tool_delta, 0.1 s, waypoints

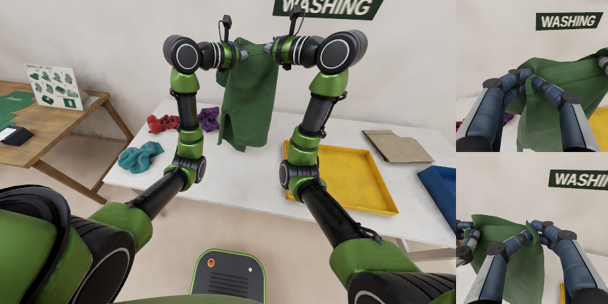R 152 183 574, -5 21 98, 99 -10 7, 0, tips 0 -2 143, 12 7 148, -12 12 143. L 29 206 594, 33 21 92, 93 10 -35, 0, tips 0 6 144, 12 -8 145, -12 -8 145. Base. Head 8 52. Camera 789, 0 79 61, 100 0 0

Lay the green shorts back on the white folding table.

R500502499t500526482i500470483m500489495 L500500500502499500500t500473482i500522488m500522488 B498512500 E502500
